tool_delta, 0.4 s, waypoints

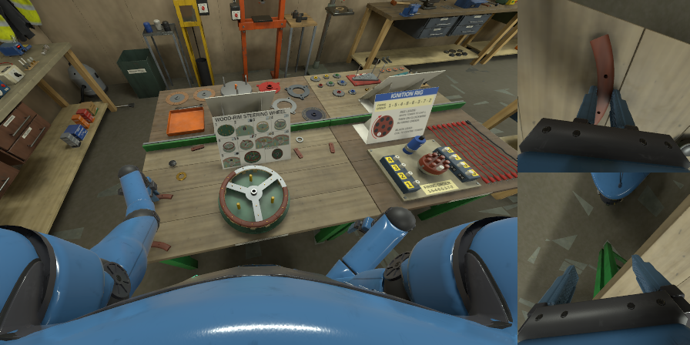R 434 748 176, 0 100 0, -84 0 54, 94. L -549 837 402, 0 100 0, -29 0 96, 26. Base. Camera 848, 0 83 55, 100 0 0

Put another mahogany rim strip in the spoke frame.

R500500500 L498500443499500507475 B500500500
